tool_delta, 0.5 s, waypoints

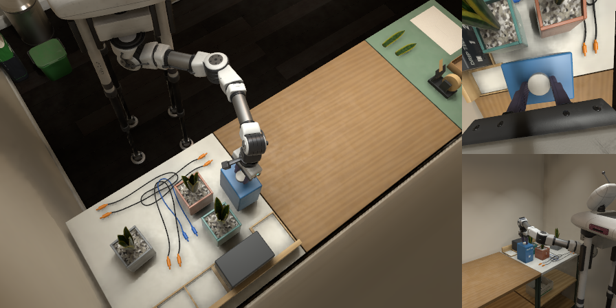R 87 1279 504, -12 99 -8, -58 0 81, 43. Base. Camera 1465, 3 91 42, 100 -4 0

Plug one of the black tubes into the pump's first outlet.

R500525492500500500490
